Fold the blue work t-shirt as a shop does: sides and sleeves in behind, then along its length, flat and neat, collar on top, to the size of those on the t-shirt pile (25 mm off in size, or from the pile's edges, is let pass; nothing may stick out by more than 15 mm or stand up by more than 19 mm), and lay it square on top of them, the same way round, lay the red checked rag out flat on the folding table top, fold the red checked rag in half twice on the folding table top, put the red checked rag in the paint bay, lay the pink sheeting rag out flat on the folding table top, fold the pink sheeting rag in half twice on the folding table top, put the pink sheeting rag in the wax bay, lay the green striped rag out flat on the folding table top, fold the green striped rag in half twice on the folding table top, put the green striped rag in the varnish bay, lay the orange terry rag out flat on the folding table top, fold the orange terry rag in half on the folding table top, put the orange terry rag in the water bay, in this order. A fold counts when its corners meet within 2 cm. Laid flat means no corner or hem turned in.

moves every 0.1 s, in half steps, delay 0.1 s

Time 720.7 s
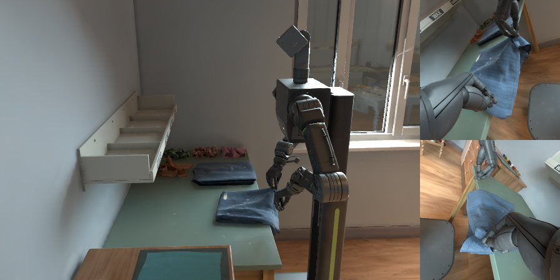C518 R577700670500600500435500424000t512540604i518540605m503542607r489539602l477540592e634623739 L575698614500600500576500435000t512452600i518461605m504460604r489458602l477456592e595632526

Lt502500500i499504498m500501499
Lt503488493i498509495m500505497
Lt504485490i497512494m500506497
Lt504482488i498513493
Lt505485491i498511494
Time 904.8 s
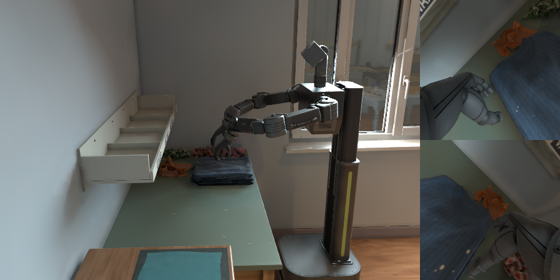C518 R514676778514599499401514502081t513490603i518589604m503590605r489590602l476588586e580625835 L512676718513599500599487497040t512487604i517435605m504435605r490433602l477432592e569615652

B528520452
R495502496 B535524440
B540527433
B542528431
B540527434
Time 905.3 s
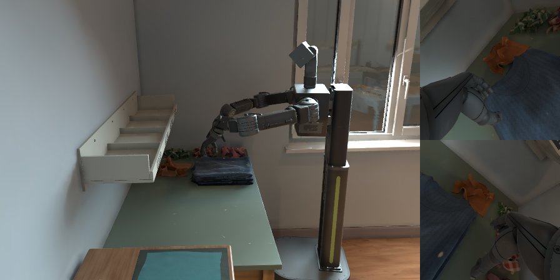C518 R505677797514599496404514524081t513490603i518589604m503590605r489590602l476588586e583625837 L490677739514599497596486475040t512487604i517435605m504435605r490433602l477432592e533615661

B534524441
B527520453
B518513468
B509506485
hold
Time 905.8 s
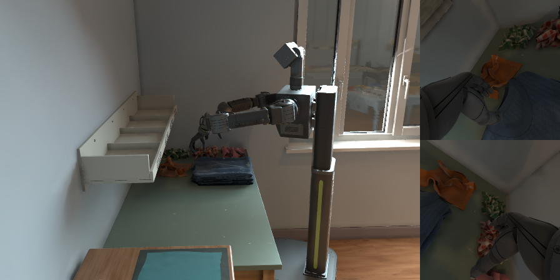C518 R503677808513599494408514536081t513490603i518589604m503590605r489590602l476588586e586625839 L480677752513599495592486463040t512487604i517435605m504435605r490433602l477432592e511615672

hold
hold
hold
hold
hold
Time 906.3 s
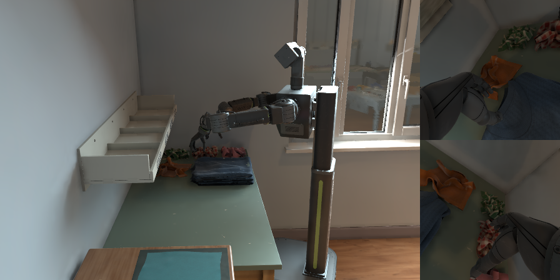C518 R503677808513599494408514536081t513490603i518589604m503590605r489590602l476588586e586625839 L481677752513599495592486463040t512487604i517435605m504435605r490433602l477432592e511615672

hold
hold
hold
hold
R502504501500498500500t500502501i500495501m500498500r500498500l500499501
R504508506501496503500t500508501i500489501m500492500r500492500l500495503
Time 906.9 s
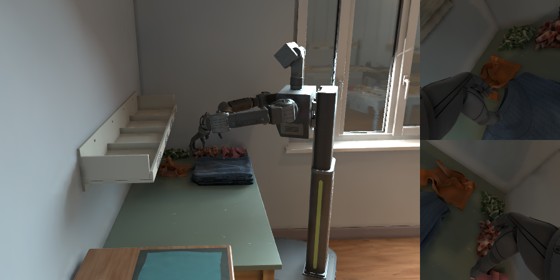C518 R503677808513599494408514536081t513491604i518586605m503589605r490589602l476588586e586625839 L481677752513599495592486463040t512487604i517435605m504435605r490433602l477432592e511615672

R507518512502494505500t500511501i500486501m500488500r500488500l501491505
R509526519503492508500t500512500i500488500m500488500r500488500
R509536524503488508500t500512500i500489500m500488500r500488500l501492503
R509542528504486511500t500511500i500495500m500489500r500490500l500490502
R510546531504484511500t500507500i500496500m500495500r500495500l500491501
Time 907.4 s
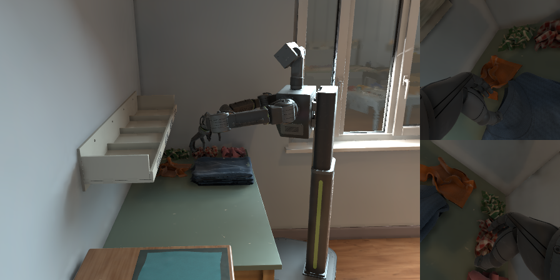C518 R504683813509600497405509530051t513507604i518570605m503572605r490572602l477575591e590628841 L481677752513599495592486463040t512487604i517435605m504435605r490433602l477432592e511615672

R508546530504484511500t500501500i500499500r500496500
R509544528504486511500t500508500i500494500m500499500
R509538524502488510500t500501500i500499500m500498500
R507530519503490508500t500508500i500496500m500497500
R507522514502494505500t500498500i500502500
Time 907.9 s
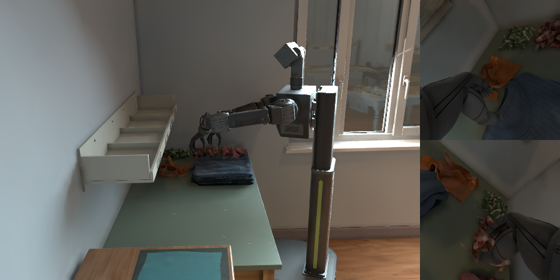C518 R505692819502600499402502520042t513513605i518566605m503568605r490568602l477569591e596631842 L481677752513599495592486463040t512487604i517435605m504435605r490433602l477432592e511615672

Rm500499500
hold
hold
hold
R503500499500502500500t500503500i500497500m500497500r500497500l500496500
R503502499500506500500t500509500i500491500m500491500r500492500l500494500
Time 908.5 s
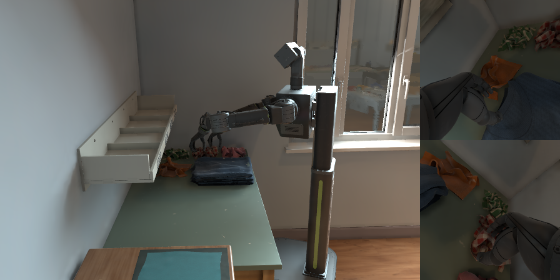C518 R506693820501600500402501519043t513512605i518567605m503567605r490567602l477569591e597632842 L481677752513599495592486463040t512487604i517435605m504435605r490433602l477432592e511615672

R504506500500512500500t500504500i500498500m500499500r500494500
R506510501499518502500t501515497i500493499m500496499r500494500l500495500
R508512502500526500500t500502500i500496500m500496500l500495500
R508514502500530500500t499503500i500495500r500496500
R509516504500532500500i500497500m500496500l500497500
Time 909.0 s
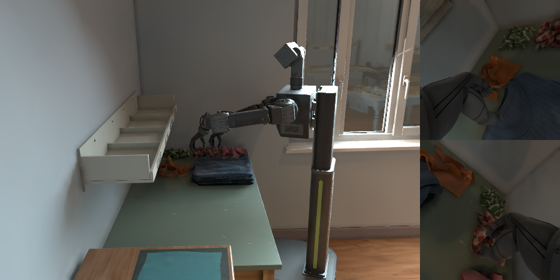C518 R507696820501600499406501535024t513521604i518558605m503558605r490558602l477560591e597634842 L481677752513599495592486463040t512487604i517435605m504435605r490433602l477432592e511615672

R509516504502532501500t501512497i500494498m500497499e491512491
R511514505502534501500t500501500i500499500m500499500
R512514503502534501500t501507498i500496499m500497499
R510516502500534500500t499494501i500502501m500500501
R509516504500532500500
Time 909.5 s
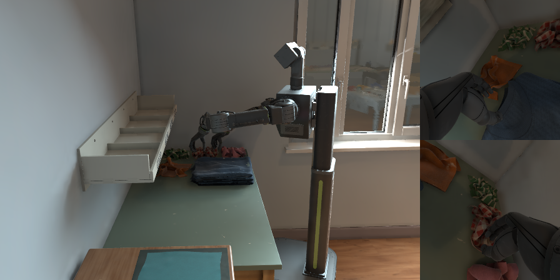C518 R508700821500600499417500556017t513526603i518555605m503556605r490557602l477559591e595637840 L481677752513599495592486463040t512487604i517435605m504435605r490433602l477432592e511615672

R507514503500530500500
R507512503500526500500t500498501
R506510501500520500500
R506506501502514501500
hold
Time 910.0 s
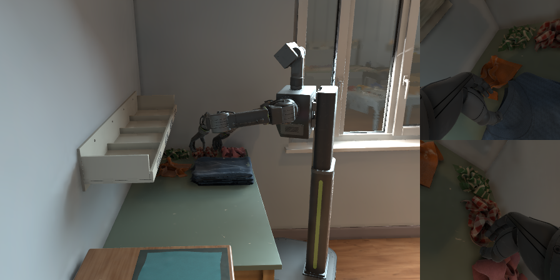C518 R509702822500600499427500568022t513522604i518556605m503557606r490557602l477559591e594640838 L481677752513599495592486463040t512487604i517435605m504435605r490433602l477432592e511615672

R503500499500504500500
hold
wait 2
R502500501
R501504503
R499508506
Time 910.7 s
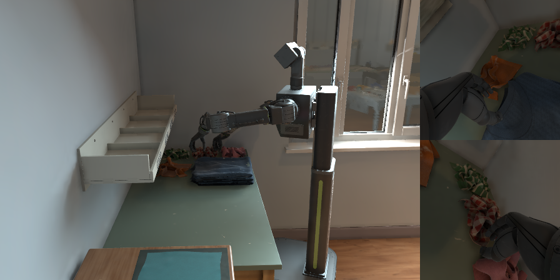C518 R509702822500600499428501569022t513522604i518556605m503557606r490557602l477559591e594640837 L481677752513599495592486463040t512487604i517435605m504435605r490433602l477432592e511615672

R498514508
R497518507
R497524507502502501500
R497526505
R499526502
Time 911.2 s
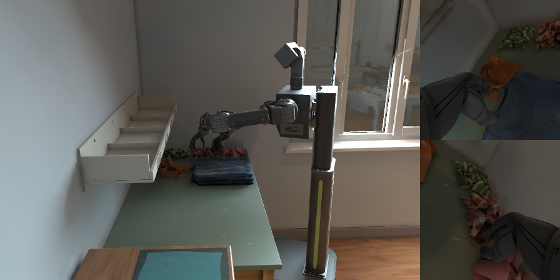C518 R509706824500600500428500569022t513522604i518556605m503557606r490557602l477559591e593642836 L481677752513599495592486463040t512487604i517435605m504435605r490433602l477432592e511615672

R500524500500500500500
R503522499
R503518499
R504514497
hold
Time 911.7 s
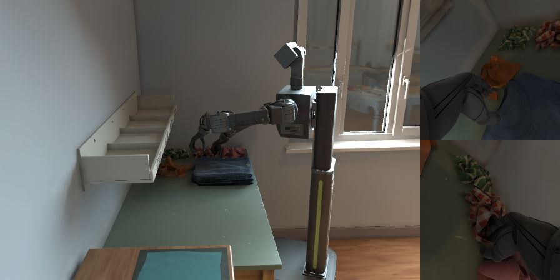C518 R509711824500600500428500570022t513522604i518556605m503557606r490557602l477559591e593644835 L481677752513599495592486463040t512487604i517435605m504435605r490433602l477432592e511615672

hold
hold
hold
Rt500505500i500495500m500494499r500495500l500495500
hold
Rt500505500i500495500m500494500r500495500l500495500
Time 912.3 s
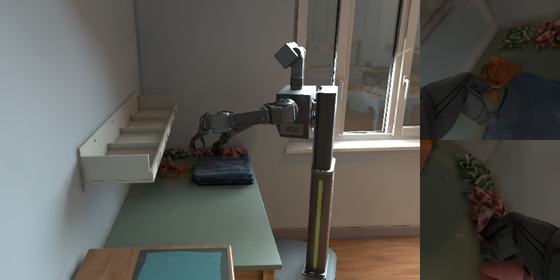C518 R509712824500600500428500570015t513526605i518553605m503553605r490554602l477555592e593644835 L481677752513599495592486463040t512487604i517435605m504435605r490433602l477432592e511615672

Rt500505500i500495500m500495500r500495500l500495500
Rt500504500i500495500m500495500r500495500l500495500
Rt500504500i500495500m500495500r500495500l500495500
Rt500505500i500495500m500495500r500494500l500495500
Rt500505500i500495500m500495500r500494500l500495500
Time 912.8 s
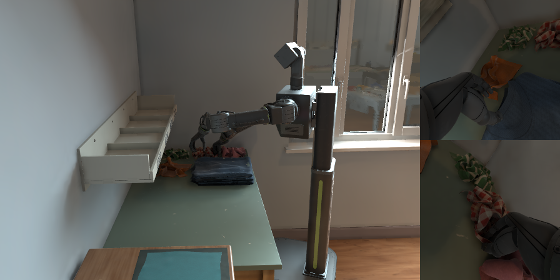C518 R509712824500600500428500570000t513532605i518545606m503545605r490546603l476547592e593644835 L481677752513599495592486463040t512487604i517435605m504435605r490433602l477432592e511615672

Rt500505500i500494500m500495500r500494500l500495500
Rt500506500i500494499m500494500r500494500l501495500
Rt500507499i500494498l501495500
Rt500508499i500496499m500498499
Rt502519493i499490496m501494496
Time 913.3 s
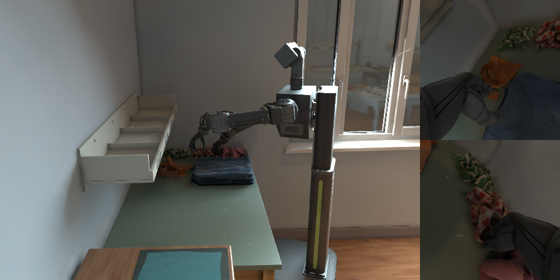C518 R509712824500600500428500570000t512533606i518542605m503541607r490539603l477541592e593644835 L481677752513599495592486463040t512487604i517435605m504435605r490433602l477432592e511615672

Rt504532485i497483492m502489494
Rt506541477i496479488m502486492
Rm502487493
hold
Rt505536479
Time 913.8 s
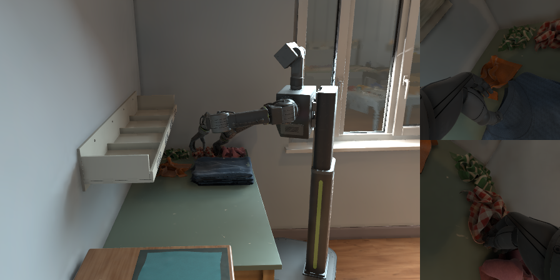C518 R509712824500600500428500570000t513539605i519541605m503539605r490539603l477540592e593644835 L481677752513599495592486463040t512487604i517435605m504435605r490433602l477432592e511615672

hold
hold
hold
hold
R501496498
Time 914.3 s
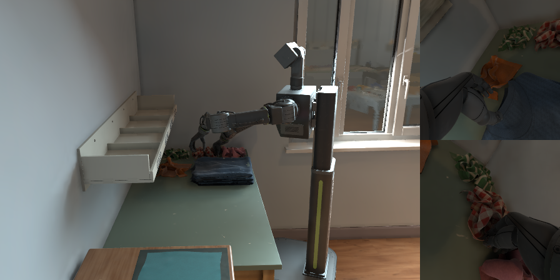C518 R509712824500600500428500570000t513539605i519543606m503539605r490539603l477540592e593644835 L481677752513599495592486463040t512487604i517435605m504435605r490433602l477432592e511615672

R504490497
R505484494e497488505
R509478491
R509472486
R511466485
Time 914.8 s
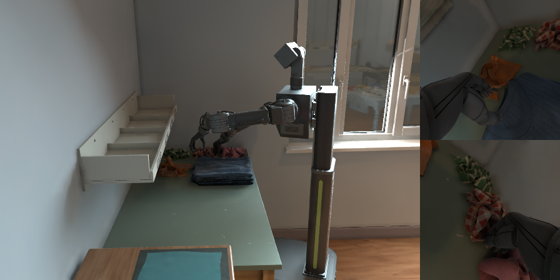C518 R510709823500600500428500570000t513539605i519543606m504538605r490539603l477540592e593642836 L481677752513599495592486463040t512487604i517435605m504435605r490433602l477432592e511615672

R512462484
R513464482
R513468482
R512476484
R510482487
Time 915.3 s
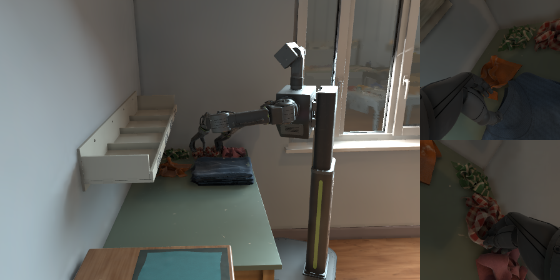C518 R512702819500600500428500570000t513540604i519544606m504539606r490539603l477540592e595640838 L481677752513599495592486463040t512487604i517435605m504435605r490433602l477432592e511615672

R510488489
R505492494
hold
hold
hold
R506496496500498500500
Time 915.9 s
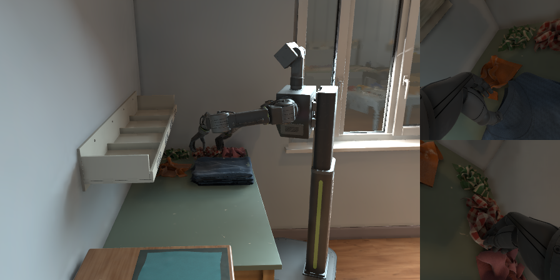C518 R513701818500600500428500570000t513540604i519544606m504539606r490539603l477540592e595640838 L481677752513599495592486463040t512487604i517435605m504435605r490433602l477432592e511615672

R510494493500496500500
R517490488500494500500
R524486482500492500500
R530482479500488500500
R535480477501486498500
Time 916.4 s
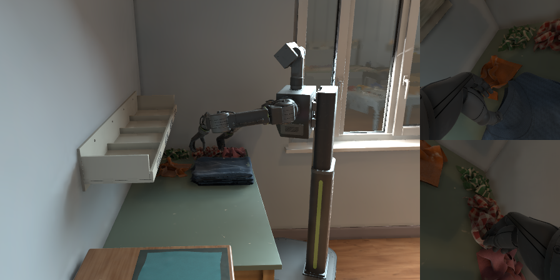C518 R516699816500600500425500566000t513540604i519544606m504539606r490539603l477540592e597639840 L481677752513599495592486463040t512487604i517435605m504435605r490433602l477432592e511615672

R539478474501484498500
R540476472501486498500
R536478475500486500500
R533480478500488500500e516486512
R524484482500490500500
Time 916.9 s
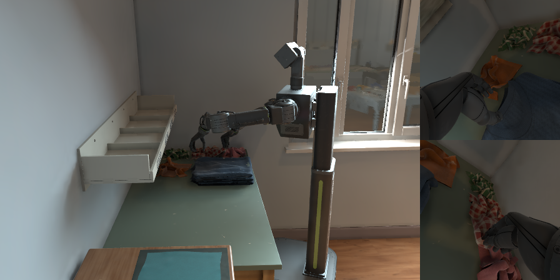C518 R524694811500600500418500558000t514540605i519544606m503539606r490539603l477540592e602637843 L481677752513599495592486463040t512487604i517435605m504435605r490433602l477432592e511615672

R518488486
hold
hold
R504498497
hold
hold
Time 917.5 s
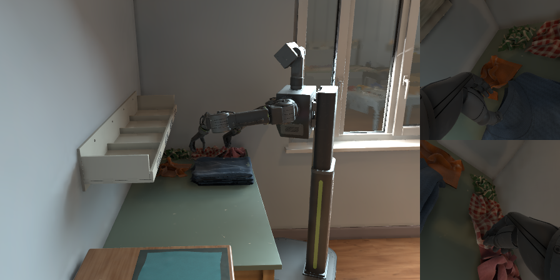C518 R525693810501600500417500556000t513540604i519544606m504539606r490539603l477540592e603636843 L481677752513599495592486463040t512487604i517435605m504435605r490433602l477432592e511615672

hold
R501498498500498500500
R500498496 B501500498
R500498491 B502501495
R498500486500496500500 B504501492
R498500481500494500500 B505502489
R495500478500494500500 B506502487
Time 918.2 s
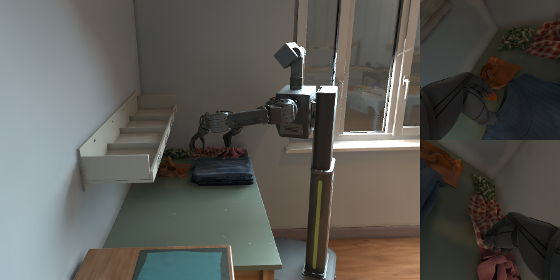C518 R526693810501600500417500556000t513540604i519544606m504539606r490539603l477540592e604636843 L480677755513599495591486462040t512487604i517435605m504435605r490433602l477432592e508615674

R497498474500492500500 B507502485
R496498470500492500500 B508503483
R496498467500490500500 B508503481
R493498464500490500500 B509503480
R494498462500490500500 B510503479
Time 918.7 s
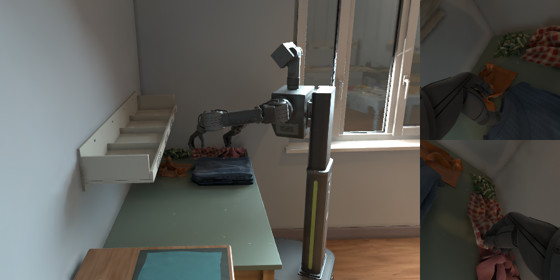C518 R526693811501600500417501556000t513540604i519544606m504539606r490539603l477540592e605638843 L478677764513599494589486456040t512487604i517435605m504435605r490433602l477432592e501615682

R494500460500488500500 B510504477
R493500457500488500500 B510504476
R493498457500488500500e477504492 B511504476
R492498456499488502500e476502491 B511503477
R492498456499488502500 B511503477
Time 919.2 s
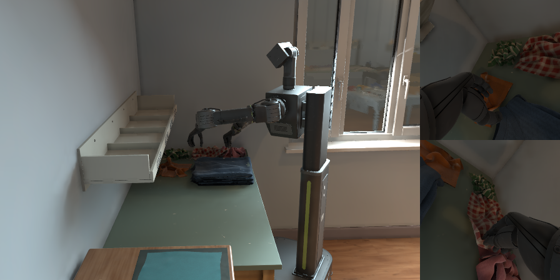C518 R526693811501600500418501557000t513540604i519544606m504539606r490539603l477540592e605639843 L477677777512599493584486448040t512487604i517435605m504435605r490433602l477432592e492615693

R493498459500488500500 B510504477
R494498460500488500500 B510504477
R494498460500490500500 B510503479
R494498462500490500500 B509503480
R494500466500490500500 B508503482
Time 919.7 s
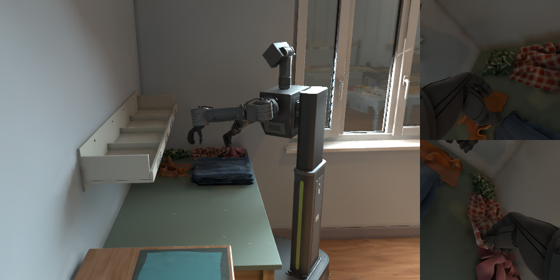C518 R526693811501600500418501557000t513540604i519544606m504539606r490539603l477540592e605641843 L476677788511599492580486442040t512487604i517435605m504435605r490433602l477432592e485615704

R495498469500490500500 B507502484
R496498471 B506502486
R498498477500494500500 B505502488
R500500482 B504502491
R500500487500496500500 B503501494
